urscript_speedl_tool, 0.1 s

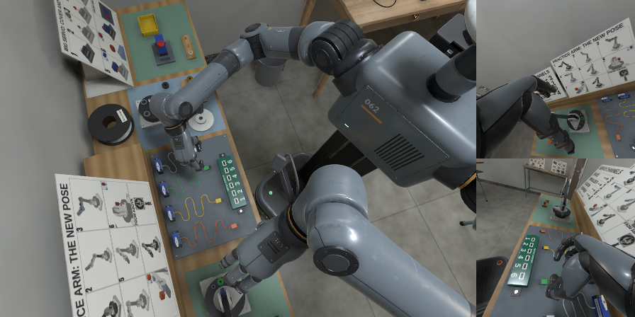R -83 870 306, 37 93 8, 1 8 -100, 16, tips 17 24 108, 26 68 109, 6 44 75, -13 40 67. L 53 532 8, 0 100 0, 75 0 66, 96, tips 17 13 122, 29 -106 123, 6 -107 125, -18 -107 121. Camera 993, 5 94 33, 100 -5 0

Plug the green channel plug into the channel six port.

speedl(in_tool([-0.058, 0.044, 0.154, 0.04, 0.08, -0.24]), a=5) # right
rq_move(214) # right
set_thumb([0.000, 0.000, 0.000]) # right
set_index([0.000, 0.000, 0.000]) # right
set_middle([0.000, 0.000, 0.000]) # right
set_ring([0.000, 0.000, 0.000]) # right
speedl(in_tool([0.000, 0.000, 0.000, 0.00, 0.00, 0.00]), a=5) # left
rq_move(0) # left
set_thumb([0.000, 0.000, 0.000]) # left
set_index([0.000, 0.000, 0.000]) # left
set_middle([0.000, 0.000, 0.000]) # left
set_ring([0.000, 0.000, 0.000]) # left
